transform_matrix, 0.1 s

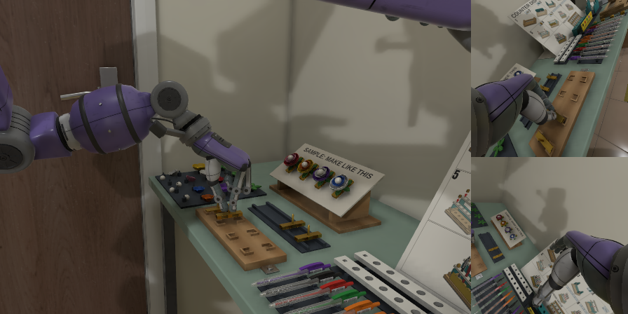R 493 -163 372, 0 0 -100, 95 30 0, 96, tips 15 -12 123, 21 106 124, 4 106 125, -13 107 122. L 455 153 45, 4 -4 -100, -74 67 -6, 0, tips 15 -36 125, 17 -51 125, 6 -44 71, -10 -41 63. Base. Camera 83 -458 339, 51 82 -27, 85 -53 1
right matrix: -0.297 0.955 -0.002 0.493 0.955 0.297 -0.002 -0.163 -0.002 -0.002 -1.000 0.372; gripper: 0.096; thumb: 0.015 -0.012 0.123; index: 0.021 0.106 0.124; middle: 0.004 0.106 0.125; ring: -0.013 0.107 0.122
left matrix: -0.673 -0.739 0.043 0.455 -0.740 0.671 -0.041 0.153 0.001 -0.059 -0.998 0.045; gripper: 0.000; thumb: 0.015 -0.036 0.125; index: 0.017 -0.051 0.125; middle: 0.006 -0.044 0.071; ring: -0.010 -0.041 0.063
base: 0.000 0.000 0.000

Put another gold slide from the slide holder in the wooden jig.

right matrix: -0.297 0.955 -0.002 0.493 0.955 0.297 -0.002 -0.163 -0.001 -0.002 -1.000 0.372
left matrix: -0.633 -0.773 0.045 0.456 -0.774 0.632 -0.038 0.152 0.001 -0.059 -0.998 0.043; gripper: 0.001; thumb: 0.015 -0.042 0.123; index: 0.016 -0.052 0.125
